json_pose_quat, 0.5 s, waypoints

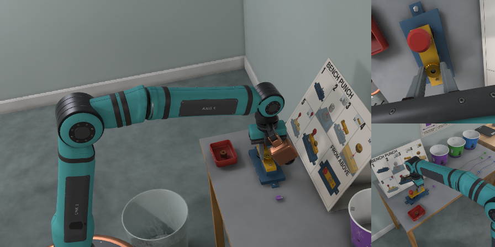R 649 357 69, 0 0 -100, 94 34 0, 27. Camera 828 -880 1228, -26 73 -63, 96 25 -11
{"arm": {"position": [0.649, 0.357, 0.069], "rotation": [0.002, -0.573, -0.820, -0.002], "gripper": 0.027}}

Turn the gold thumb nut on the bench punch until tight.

{"arm": {"position": [0.649, 0.356, 0.069], "rotation": [0.001, -0.874, -0.485, -0.002], "gripper": 0.000}}
